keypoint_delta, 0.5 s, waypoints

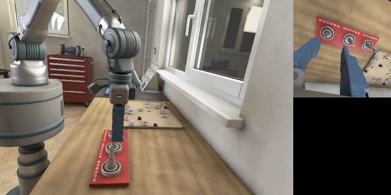R -69 230 453, -1 100 9, -14 -9 99, 59. Base. Camera 1156, 2 27 96, 100 -9 0

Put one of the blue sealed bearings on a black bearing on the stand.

R557501691499500501495499500 B500500500
